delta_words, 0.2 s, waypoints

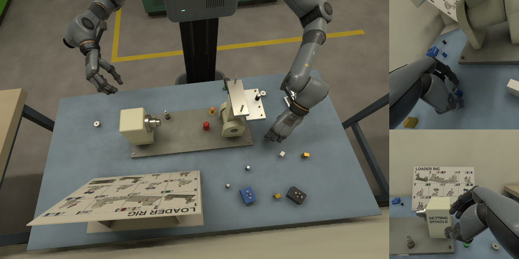R -319 558 424, 58 74 -35, -24 -26 -94, 29, tips 17 24 124, 26 69 125, 6 70 125, -13 40 66. L 274 732 287, -5 100 -4, 62 6 78, 18, tips 17 -23 124, 26 -70 125, 6 -43 75, -13 -40 67. Base. Camera 752, -5 92 40, 100 5 0

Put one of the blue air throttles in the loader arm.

R right 0 open 1t500500500i500500500m500500500r500500500 L close 9t500493500i500505500m500500500r500500500 B500500500
